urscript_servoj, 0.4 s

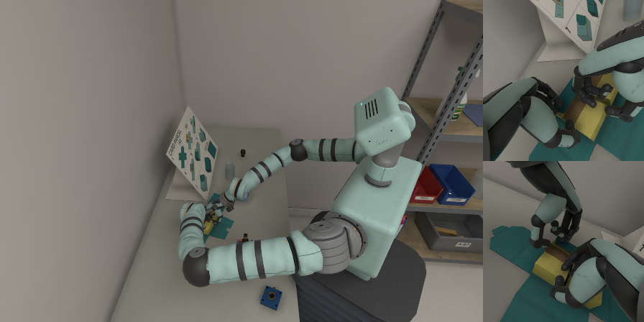R joints 77 11 -86 66 61 -47 92, 512 145 30, -13 32 -94, 96 28 -4, 4, tips 15 27 90, 15 52 92, 5 36 62. L joints 65 58 -79 88 84 -42 57, 538 186 41, -19 -27 -94, -97 19 14, 15, tips 14 -20 90, 14 -58 91, 6 -37 63. Torso joints 306. Base. Camera -22 689 958, 46 -64 -62, -80 -60 3
servoj([1.3412, 0.1957, -1.4978, 1.1495, 1.0694, -0.8243, 1.6013]) # right
rq_move(242) # right
set_thumb([0.015, 0.027, 0.090]) # right
set_index([0.015, 0.052, 0.092]) # right
set_middle([0.005, 0.036, 0.062]) # right
servoj([1.1365, 1.0050, -1.3867, 1.5404, 1.4710, -0.7264, 0.9913]) # left
rq_move(208) # left
set_thumb([0.014, -0.020, 0.090]) # left
set_index([0.014, -0.058, 0.091]) # left
set_middle([0.006, -0.037, 0.063]) # left
set_torso([0.306])
set_base([0.000, 0.000, 0.0000])

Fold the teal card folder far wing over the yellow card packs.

servoj([1.3330, 0.2170, -1.5012, 1.2320, 0.9742, -0.8793, 1.7033]) # right
rq_move(227) # right
set_thumb([0.014, 0.027, 0.089]) # right
set_index([0.012, 0.060, 0.096]) # right
set_middle([0.005, 0.037, 0.063]) # right
servoj([1.0993, 0.9577, -1.3263, 1.3866, 1.8413, -0.7635, 0.3891]) # left
rq_move(207) # left
set_index([0.014, -0.057, 0.091]) # left
